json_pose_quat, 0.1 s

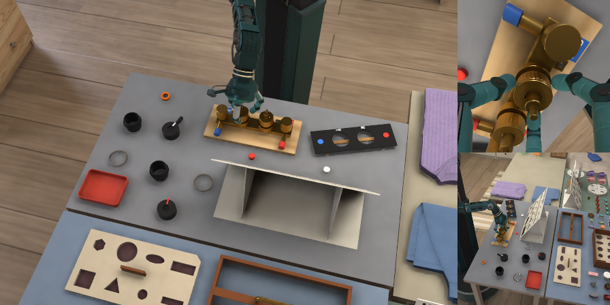R 245 201 78, 0 -1 -100, -83 -56 1, 49, tips 0 -33 153, 28 16 152, -28 16 152. Base. Camera 807 928 1321, -30 -43 -85, -79 61 -3
{"arm": {"position": [0.245, 0.201, 0.078], "rotation": [0.004, 0.882, -0.471, 0.000], "gripper": 0.049, "thumb": [0.000, -0.033, 0.153], "index": [0.028, 0.016, 0.152], "middle": [-0.028, 0.016, 0.152]}, "base": [0.000, 0.000, 0.000]}

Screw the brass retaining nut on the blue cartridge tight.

{"arm": {"position": [0.246, 0.202, 0.078], "rotation": [-0.001, 0.907, -0.421, 0.003], "index": [0.029, 0.016, 0.152]}}
